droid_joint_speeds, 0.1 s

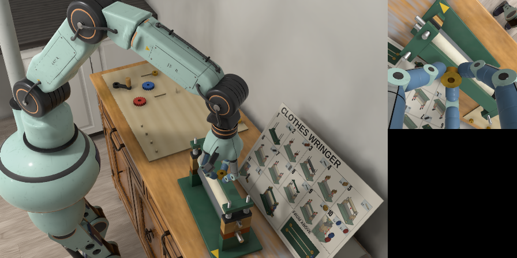R joints 55 32 79 4 67 -156, 333 -462 265, 0 1 -100, -17 99 1, 19, tips 0 -17 146, 14 8 145, -16 9 145. Torso joints 322. Base. Camera -50 -1070 1061, 33 67 -67, 90 -44 1

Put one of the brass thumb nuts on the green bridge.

[0.14, 0.35, -0.51, 0.01, 0.14, -0.25, 0.97, 0.000, 0.000, 0.000, 0.000, 0.000, 0.000, 0.000, 0.000, 0.000, 0.000, 0.000, 0.000, 0.00]
